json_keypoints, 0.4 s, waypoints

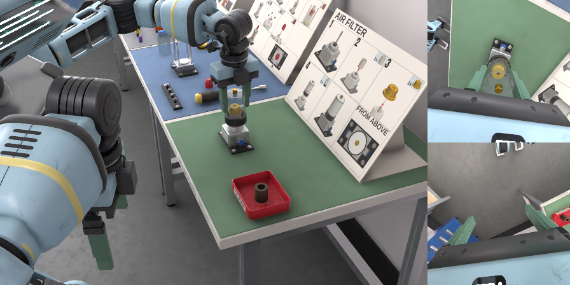R 380 -207 263, 0 0 -100, 0 100 0, 110. L 565 382 116, 0 1 -100, 90 44 0, 51. Base. Camera 558 -724 774, -4 82 -57, 100 1 -5
{"right": {"points": [379.7, -206.6, 383.4, 379.7, -271.5, 263.4, 379.7, -141.5, 263.4]}, "left": {"points": [565.3, 381.3, 236.4, 596.8, 397.7, 116.5, 533.5, 366.3, 116.4]}, "base": [0.0, 0.0, 0.000]}

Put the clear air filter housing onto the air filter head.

{"right": {"points": [379.7, -206.6, 383.4, 379.7, -271.6, 263.4, 379.7, -141.6, 263.4]}, "left": {"points": [563.4, 381.0, 233.0, 590.4, 395.2, 113.1, 536.0, 368.3, 113.0]}, "base": [-0.1, -0.1, 0.000]}
